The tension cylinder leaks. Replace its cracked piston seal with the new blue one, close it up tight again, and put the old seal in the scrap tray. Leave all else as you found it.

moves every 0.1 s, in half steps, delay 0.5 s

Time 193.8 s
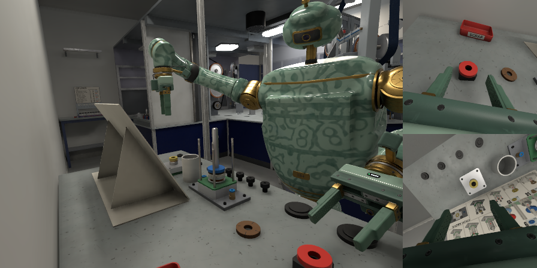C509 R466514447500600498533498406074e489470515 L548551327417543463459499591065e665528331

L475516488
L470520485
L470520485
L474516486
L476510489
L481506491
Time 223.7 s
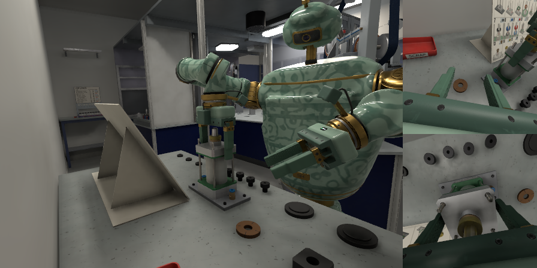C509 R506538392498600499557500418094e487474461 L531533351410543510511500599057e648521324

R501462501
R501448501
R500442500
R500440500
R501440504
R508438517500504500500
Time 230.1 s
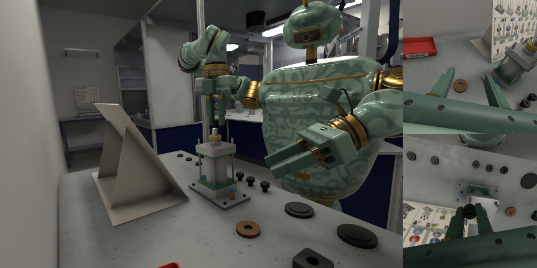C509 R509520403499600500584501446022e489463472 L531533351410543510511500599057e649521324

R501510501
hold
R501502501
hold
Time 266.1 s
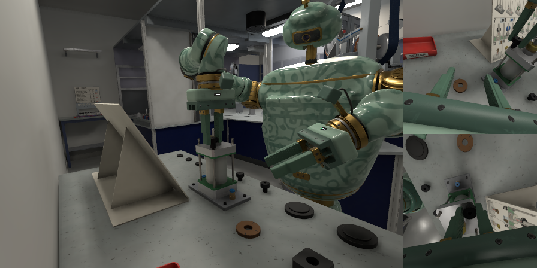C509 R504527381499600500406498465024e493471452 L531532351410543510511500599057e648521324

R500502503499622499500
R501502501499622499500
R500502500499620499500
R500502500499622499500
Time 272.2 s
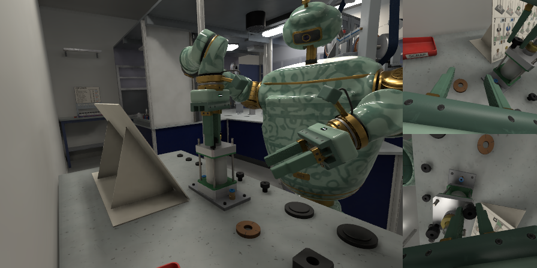C509 R504527381499600500430499428024e493470452 L531532351410543510511500599057e649521324

R499500501499620499500
R500500500499620499500
R500500500499622499500
R500500500499618499500
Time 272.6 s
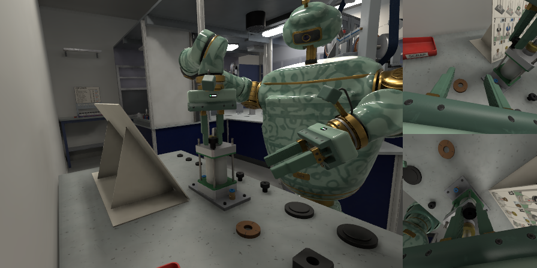C509 R504527381499600499400499506024e493472452 L531532351410543510511500599057e649521324

R500500500497620500500
R499500501497620500500
R499500501496622498500
R500500500497620497500
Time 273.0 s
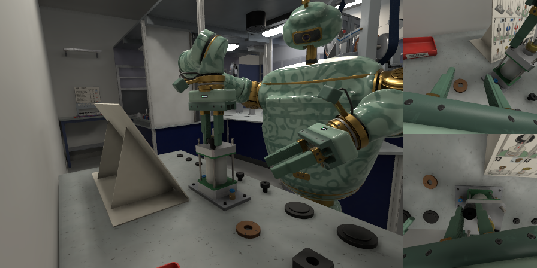C509 R504527381498600500440499580024e492474452 L531532351410543510511500599057e649521324

R500500500499620499500
R500500500499618499500
R499500501497620500500
R499498501497620500500
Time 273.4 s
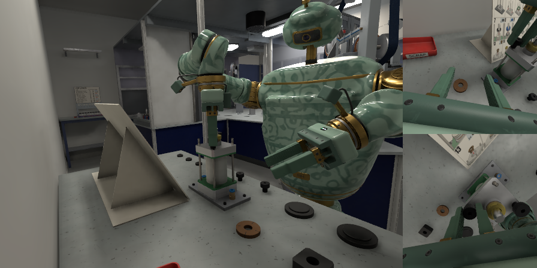C509 R504527381498600500522501597024e491476452 L531532350410543510511500599057e649521324

R499498501499612499500
R499498501499572499500
R500498500497530500510
R499498501499506501507
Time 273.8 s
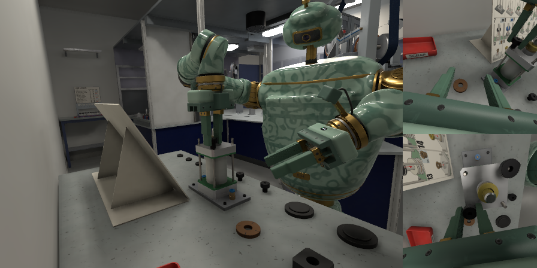C509 R504527381498600500583501556024e491478451 L531532351410543510511500599057e649521324

hold
R501500501500498500500
R503500500500490500500
R503500500500450500500
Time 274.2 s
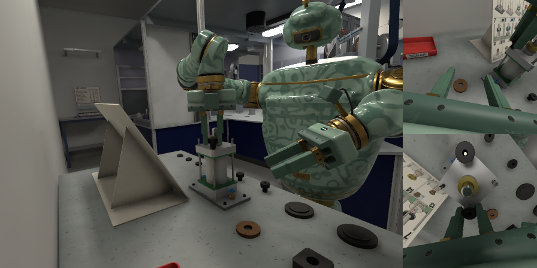C509 R504527381498600499600502494026e490481451 L531532351410543510511500599057e649521324

R501498501500404500500
R501498501501380501500
R501498501501376501500
R501500501501376501500
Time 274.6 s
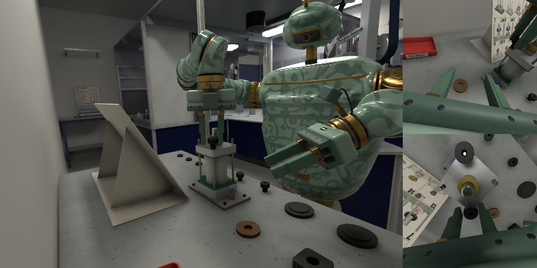C509 R504527381498600499600502496031e490481451 L531532351410543510511500599057e648521324

R500498500501376501500
R500498500501376501500
R501498501501374501500
R501498501500376500500
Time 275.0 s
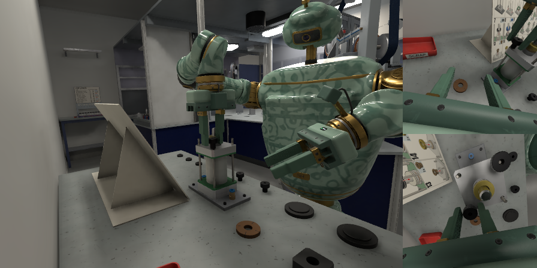C509 R504527381498600499581502558031e490479452 L530532351410543510511500599057e649521324

R501500501500376500500
R500500500500376503500
R500498500500376503500
R500498500501374501500
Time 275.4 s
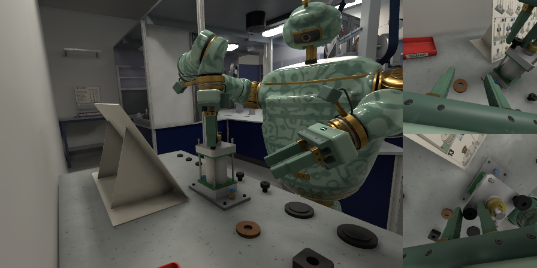C509 R504527381498600500493500600031e491475452 L531533351410543510511500599057e649521324

R501498501501376501500
R501498501501376501500
R501498501501376501500
R501500501501374501500
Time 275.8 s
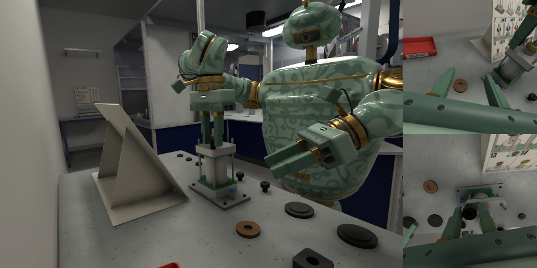C509 R504528381498600499425499566031e492473452 L530533351410543510511500599057e649521324

R500500500500374500500
R500498500500376500500
R501498501501376501500
R501498501501378501500
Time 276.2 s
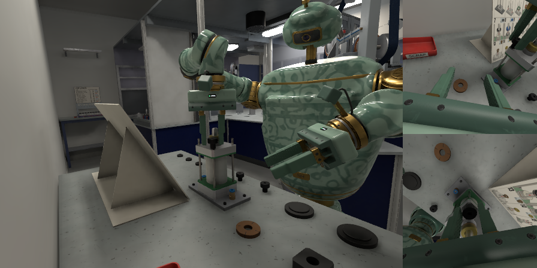C509 R504527381498600499404498472031e493471452 L531532351410543510511500599057e649521324

R501500501501376501500
R500500500501376501500
R500500500501380501500
R500498500501398501500
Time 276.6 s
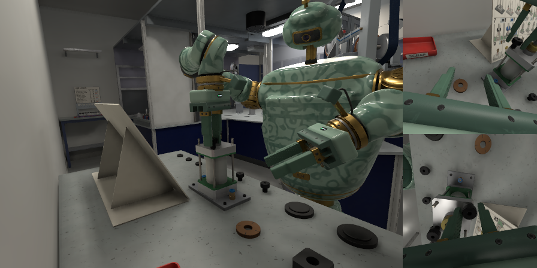C509 R504527381498600499452498412031e493470452 L530532351410543510511500599057e649521324

R501498501501426501469
R501498501500460500500
R501498501500486500500
hold
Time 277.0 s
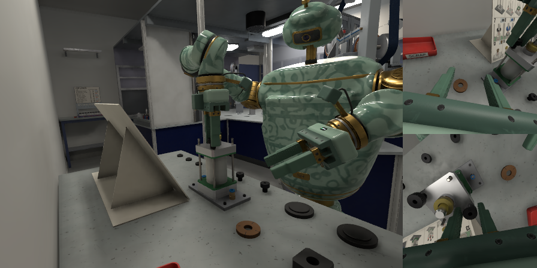C509 R504528381498600499548500413031e494468452 L531532351410543510511500599057e649521324

hold
hold
hold
hold
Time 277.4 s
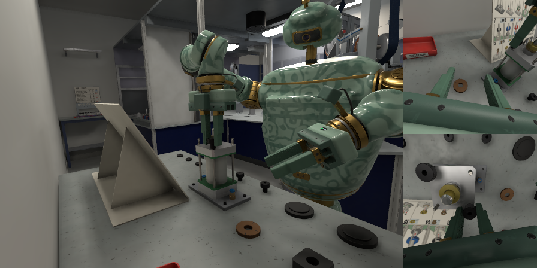C509 R504527381498600499576501435024e494468452 L531533350410543510511500599057e649521324

R503498503
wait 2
R503498503500548500500
R503498503499596499500
R503498503499618499500
R503498503499620499500
R503498503499622499500
R503498503497622497500
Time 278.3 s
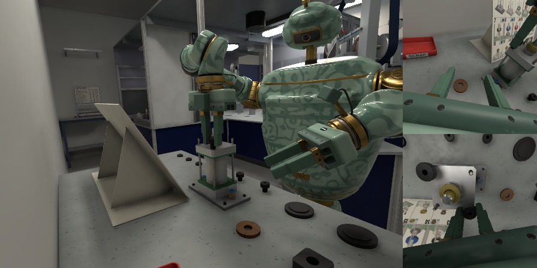C509 R504527381498600499567501426024e494468452 L530533350410543510511500599057e649521324

R501498501496622498500
R501498501496622498500
R501498501497620500500
R501498501497622500500
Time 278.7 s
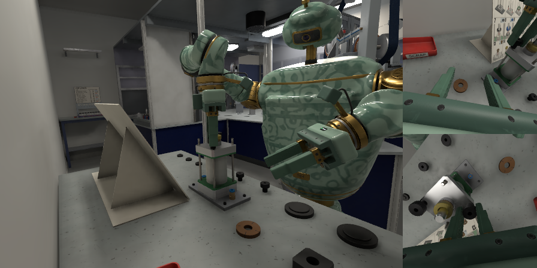C509 R504528381498600500489500401024e494469452 L530533350410543510511500599057e649521324

R501498501497622500500
R501498501497620500500
R501498501499620499500e493514498
R501498501499620499500
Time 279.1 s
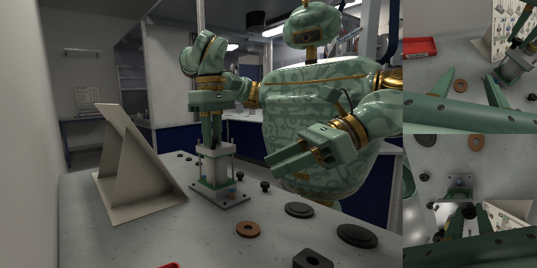C509 R504528381499600500417499444024e493470452 L530533351410543510511500599057e649521324

R500498500499620499500
R500498500499622499500
R500498500499620499500
R500498500497620500500
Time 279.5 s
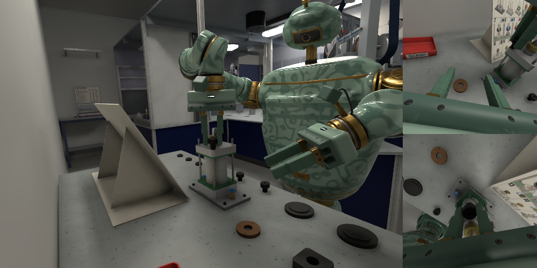C509 R504528381498600499401498517024e493471452 L531533351410543510511500599057e649521324

R499498501496620498500
R499498501496620498500
R500498503499620499500
R500498503499620499500
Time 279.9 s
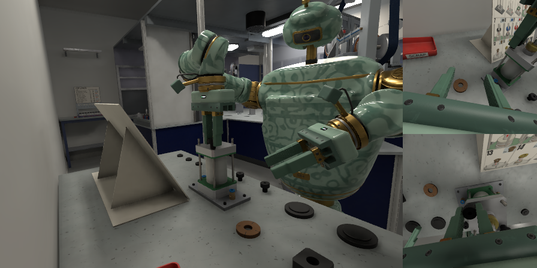C509 R504528381498600500458499591024e492474452 L531532351410543510511500599057e649521324

R500498503497620500500
R500498503497622500500
R500498503499620499500
R500498503499612499500
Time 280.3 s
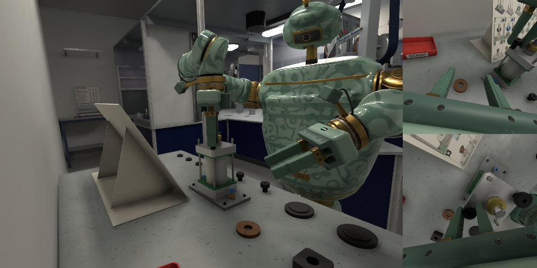C509 R504528381498600500542501591024e491477451 L531533350410543510511500599057e649521324

R500498503499572499500
R500498503499528499510
R501498504500504500507
R501498504500500500500
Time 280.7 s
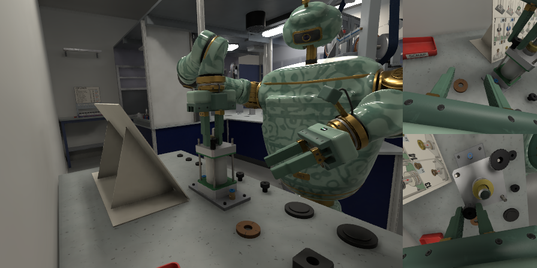C509 R504528381498600500593502537024e490479451 L531533350410543510511500599057e649521324

hold
R500498500500492500500
R500498500500450500500
R501498501500404500500
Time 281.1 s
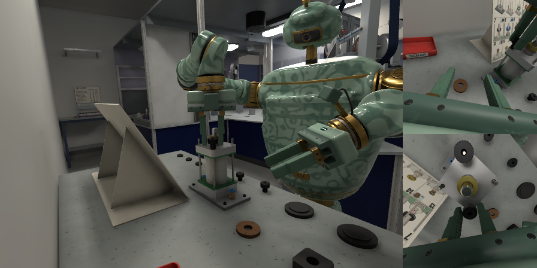C509 R504528381498600499600502495031e490481451 L530532351410543510511500599057e648521324

R503500500501380501500
R501500501501374501500
R500498500501374501500
R500498500499374501500
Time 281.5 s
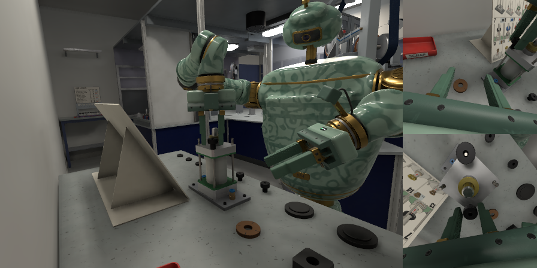C509 R504527381498600499600502508031e490480451 L530533351410543510511500599057e649521324

R501498501499376501500
R501498501501376501500
R501498501501376501500
R501500501501376501500
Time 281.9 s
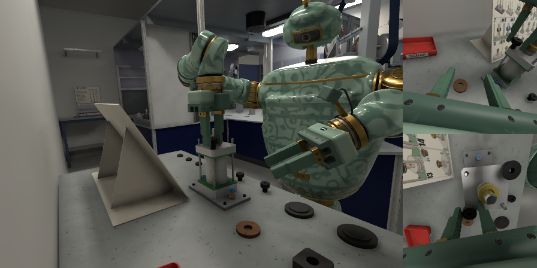C509 R504528381499600500557501582031e491477452 L531533351410543510511500599057e649521324

R499498501501376501500
R500498500501374501500
R501498499499374501500
R501500501500374500500
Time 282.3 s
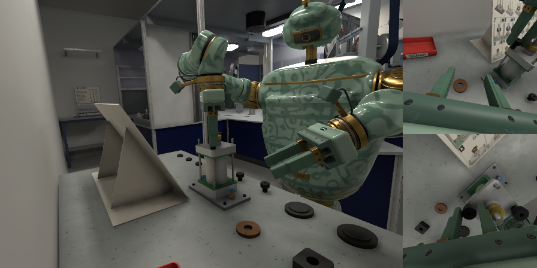C509 R504528381499600499471500596031e492474452 L531532351410543510511500599057e649521324

R500498503501376501500
R501498501501378501500
R503498500501378501500
R500500500500376500500
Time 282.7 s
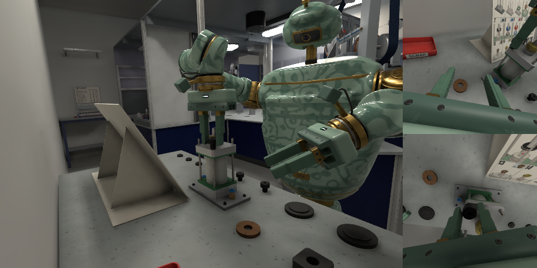C509 R504528381498600499407499537031e492472452 L531532351410543510511500599057e649521324

R500500500500376500500
R501498501501376501500
R501498501501374501500
R501498501501376501500
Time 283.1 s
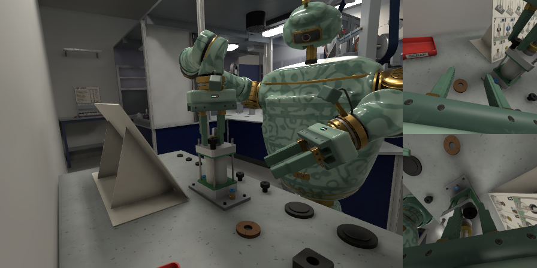C509 R504527381498600500413498450031e493470452 L531532351410543510511500599057e649521324

R500500500501376501500
R500500500501378501500
R501498501501400501500
R501498501500426500469
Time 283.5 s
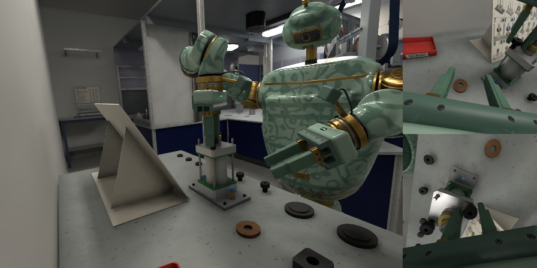C509 R504527381498600499485499401031e494469452 L531532351410543510511500599057e649521324

R501498501500460500500
R500500500500486500500
hold
hold
